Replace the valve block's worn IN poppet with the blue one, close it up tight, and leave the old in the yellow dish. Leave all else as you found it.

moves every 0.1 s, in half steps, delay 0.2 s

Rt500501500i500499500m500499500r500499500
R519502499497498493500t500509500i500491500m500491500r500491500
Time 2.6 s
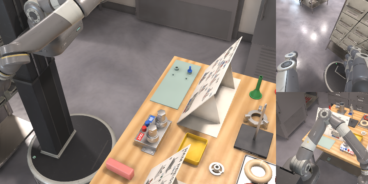C545 R340719463432573491481494598153t500408676i530590678m500590678r470590678e456643534

R549508498493496483500t500512500i500488500m500488500r500488500
R579512499491492471500t500511499i500489499m500489499r500489499
R603516498487490462500t500508499i500490499m500490499r500490499
R611518497486488458500t500507500i500489500m500489500r500489500
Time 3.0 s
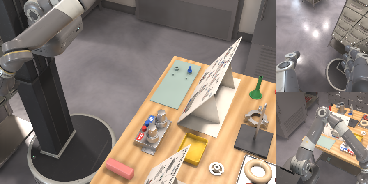C545 R347720463439578487479499598140t500417677i530580679m500580679r470580679e456639538

R614520495485488457500t500507500i500488500m500488500r500488500e444410565
R616520495485488457500t500507500i500488500m500488500r500488500e431412560
R615520497483488457500t500507500i500488500m500488500r500488500e423418550
R615520497483488457500t500508499i500488500m500488500r500488500e412424539
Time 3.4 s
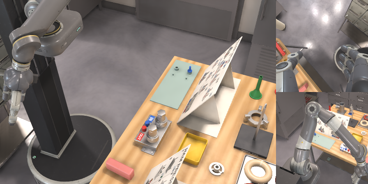C545 R373724462468591474473517595119t500425676i530567678m500567678r470567678e448621552

R615522497483488457500t500508499i500488500m500488500r500488500e401430527
R616522499484488461500t500509499i500488500m500488500r500488500e402444513
R617520501487488468500t500510500i500488500m500488500r500488500e415458502
R616520505492488473500t500511500i500488500m500488500r500488500e444476494
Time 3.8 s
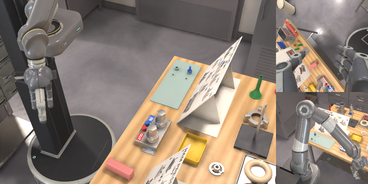C545 R399729462500592462473537589096t500434676i530553678m500553678r470553678e430605560

R618522509496488478500t500511500i500488500m500488500r500488500
R619522513499488486500t500511500i500495500m500495500r500495500
R620522515503488490500t500512500i500495500m500495500r500495500
R620522519507488495500t500512500i500497500m500497500r500497500
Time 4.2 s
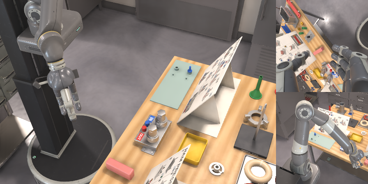C545 R426734464519589459473545585071t500445676i530539678m500539678r470539678e420600560

R618522522510488503500t500512500
R617522524514486509500t500503500i500498500m500498500r500498500
R619522528520486513500t500510498i500493499m500493499r500493499
R620522530524486516500t500502500i500499500m500499500r500499500
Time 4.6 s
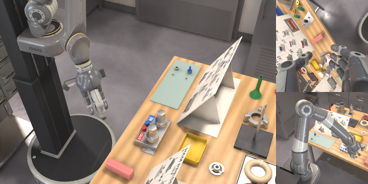C545 R452739470523591466465540585055t500458676i530536678m500536678r470536678e431606563

R616522531525486520500t500511498i500495499m500495499r500495499
R611522531525486520500t500501500i500503500m500503500r500503500
R609522532525486520500t500500501
R588518525521490515500
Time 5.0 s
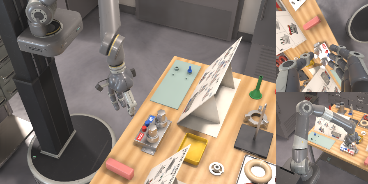C545 R478744478511598485452519586045t500464675i530532678m500532678r470532678e451621569

R555512515514494509500
R530506510508496503500
R514500503504496500500
R507500502
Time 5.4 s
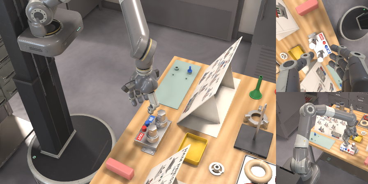C545 R494748484500600498445501583050t500462676i530535678m500535678r470535678e462634568

R504500500
hold
hold
hold
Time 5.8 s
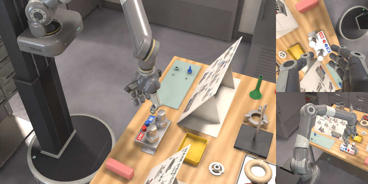C545 R496748484500600500444500583050t500462676i530535678m500535678r470535678e463635566

R514516507
R533534517500502500500
R544544523
R548546524
R546548523500502500500
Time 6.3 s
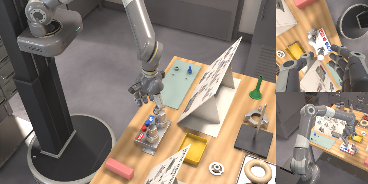C545 R501753487500600500444500583050t500462676i530535678m500535678r470535678e465638567

R540550521
R527546515
R514540509
R506534504
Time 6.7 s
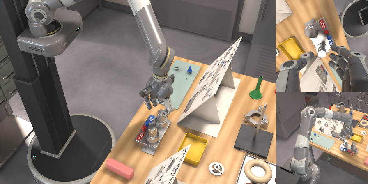C545 R510764492499600500445499584050t500462676i530535678m500535678r470535678e470647569

R503530501t500505500i500497501m500497501r500497501
R500518500t500512500i500489501m500489501r500489501
Rt500512500i500489500m500489500r500489500
Rt500512500i500488500m500488500r500488500
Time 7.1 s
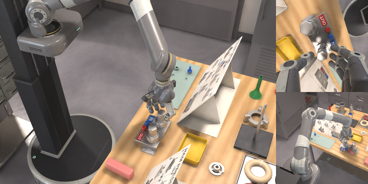C545 R511771493499600500445500584047t500464676i530534678m500534678r470534678e472652569

Rt500506498i500498499m500497499r500498499
Rt500515494i500496498m500492497r500496498
R500500500t500524489i500492496m500486494r500492496
hold
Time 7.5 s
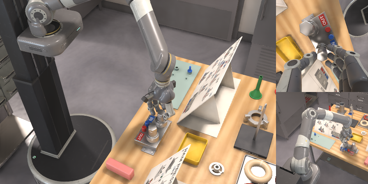C545 R511771493500600500445500584034t500471677i530523678m500529679r470523678e472652569

Rt500525490i500490497m500481494r500490497
Ri500494499m500479495r500494499
Rm500479494
R497496503500496500500
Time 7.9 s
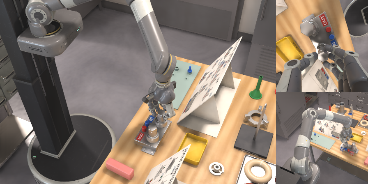C545 R512772492500600500445500584032t500475675i530514674m500530678r470514674e472653568

R497498503500482500500m500478494
R498498505499464498500
R498496505499430498500
R498498507500400500500
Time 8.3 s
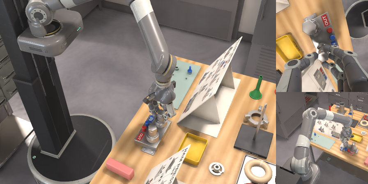C545 R512772492500600500438500578032t500475675i530512674m500530679r470512674e472652567

R498498505500388500500
R498496505500384500500
R496498506499384498500
R495498504499386498500
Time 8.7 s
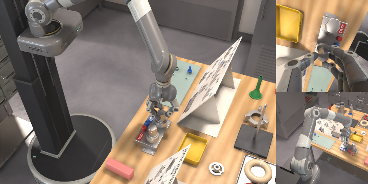C545 R512771493499600500401499515032t500476675i530511674m500531679r470511674e468647561

R494498502500386500500t500523491i500498500m500475493r500498500
R496498501502386499500
R496498500502386499500
R496498500502388499500t500521492i500500499r500500499
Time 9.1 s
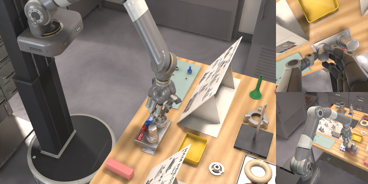C545 R512771494499600499425499433032t500477675i530511674m500531679r470511674e464641554

R497498499502388499500t500519492i500502500m500476493r500502500
R499498496502386499500t500517494m500479495
R499498496502386499500t500516494i500503502m500477494r500503502
R500498496502386499500i500502501r500502501
